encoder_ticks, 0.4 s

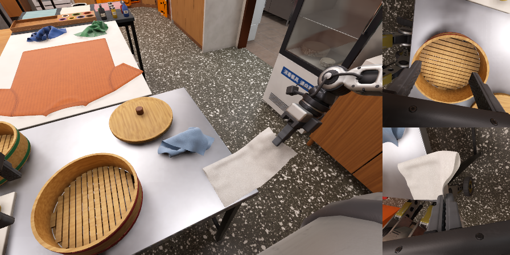R joints 0 94 -30 99 -58 60 -10, 313 -407 884, -1 47 -88, 2 -88 -47, 2. L joints 86 59 -84 125 90 -93 -23, 357 211 1002, 0 0 -100, 100 2 0, 80. Torso joints 450. Base. Head -24 48. Camera 112 -32 1322, 61 -27 -74, -41 -91 0
2046,3116,1705,3171,1390,2736,1932,2,3024,2714,1096,3465,3071,985,1788,80,450,0,0,2048,1775,2595

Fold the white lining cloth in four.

2047,3133,1706,3184,1387,2730,1943,0,3024,2715,1096,3465,3071,985,1787,80,450,0,0,2048,1775,2595
